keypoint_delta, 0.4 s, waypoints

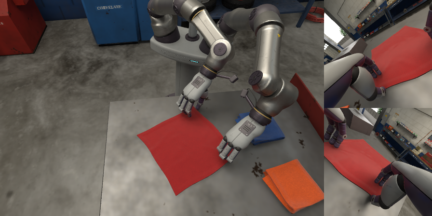R 107 657 500, -4 100 -5, -78 -7 -62, 36, tips 16 25 137, 25 78 138, 5 78 138, -14 79 134. L 213 656 323, -5 100 -6, 78 8 62, 36, tips 16 -26 137, 25 -78 138, 5 -79 138, -14 -79 134. Camera 1555, -2 79 61, 100 3 0

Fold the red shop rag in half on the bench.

R500504500492499494507500506t500504500i500494500m500494500r501492500 L500504500491499493508501507t500496500i499507500m500507500r500507500
